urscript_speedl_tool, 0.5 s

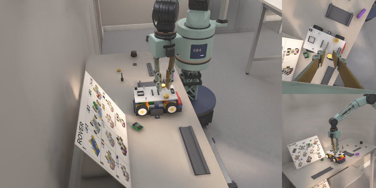R 87 647 981, -1 100 0, 94 1 34, 33. Base. Camera 798, -2 58 81, 100 3 0

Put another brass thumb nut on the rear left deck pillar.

speedl(in_tool([0.225, -0.039, 0.007, 0.00, 0.01, -1.32]), a=5)
rq_move(206)
set_base([0.000, 0.000, 0.000])
